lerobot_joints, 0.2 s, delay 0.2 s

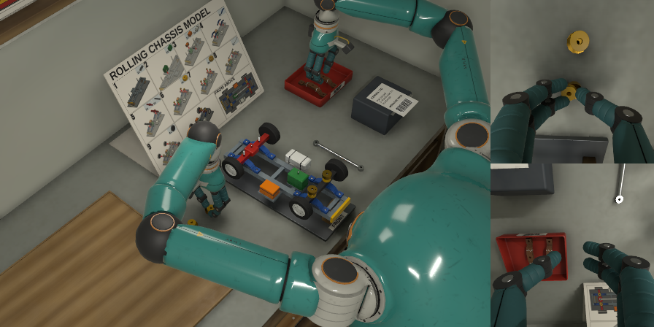R joints 110 79 -70 87 101 -99 -60, 546 -329 142, 0 0 -100, -8 100 0, 27, tips 0 -23 145, 12 21 147, -12 22 147. L joints 112 57 -82 98 -84 82 70, 518 122 27, 0 0 -100, 100 8 0, 8, tips 0 13 145, 12 -14 147, -12 -10 146. Torso joints 404. Base. Camera -257 808 1315, 46 -49 -74, -73 -68 -1
{"right_j1.pos": 110.2, "right_j2.pos": 78.8, "right_j3.pos": -70.5, "right_j4.pos": 87.0, "right_j5.pos": 101.4, "right_j6.pos": -98.5, "right_j7.pos": -59.9, "right_grip.pos": 21, "right_thumb_x.pos": 0.0, "right_thumb_y.pos": -22.6, "right_thumb_z.pos": 145.4, "right_index_x.pos": 11.5, "right_index_y.pos": 21.4, "right_index_z.pos": 146.7, "right_middle_x.pos": -11.5, "right_middle_y.pos": 21.5, "right_middle_z.pos": 146.5, "left_j1.pos": 111.5, "left_j2.pos": 56.5, "left_j3.pos": -82.3, "left_j4.pos": 97.9, "left_j5.pos": -83.6, "left_j6.pos": 82.5, "left_j7.pos": 69.8, "left_grip.pos": 6, "left_thumb_x.pos": 0.0, "left_thumb_y.pos": 12.5, "left_thumb_z.pos": 144.6, "left_index_x.pos": 11.5, "left_index_y.pos": -14.2, "left_index_z.pos": 146.7, "left_middle_x.pos": -11.5, "left_middle_y.pos": -10.2, "left_middle_z.pos": 145.6, "t1.pos": 404.4, "forward.pos": 0.0, "left.pos": 0.0, "turn_left.pos": 0.0}

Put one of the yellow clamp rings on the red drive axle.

{"right_j1.pos": 110.2, "right_j2.pos": 78.9, "right_j3.pos": -70.5, "right_j4.pos": 87.0, "right_j5.pos": 101.4, "right_j6.pos": -98.5, "right_j7.pos": -59.9, "right_grip.pos": 22, "right_thumb_x.pos": 0.0, "right_thumb_y.pos": -22.0, "right_thumb_z.pos": 145.4, "right_index_x.pos": 11.5, "right_index_y.pos": 21.6, "right_index_z.pos": 146.7, "right_middle_x.pos": -11.5, "right_middle_y.pos": 21.6, "right_middle_z.pos": 146.5, "left_j1.pos": 112.1, "left_j2.pos": 56.7, "left_j3.pos": -81.9, "left_j4.pos": 97.9, "left_j5.pos": -83.0, "left_j6.pos": 83.2, "left_j7.pos": 69.8, "left_grip.pos": 0, "left_thumb_x.pos": 0.0, "left_thumb_y.pos": 5.2, "left_thumb_z.pos": 141.9, "left_index_x.pos": 11.5, "left_index_y.pos": -3.8, "left_index_z.pos": 143.0, "left_middle_x.pos": -11.5, "left_middle_y.pos": -7.7, "left_middle_z.pos": 144.7, "t1.pos": 404.4, "forward.pos": -0.1, "left.pos": 0.1, "turn_left.pos": 0.0}
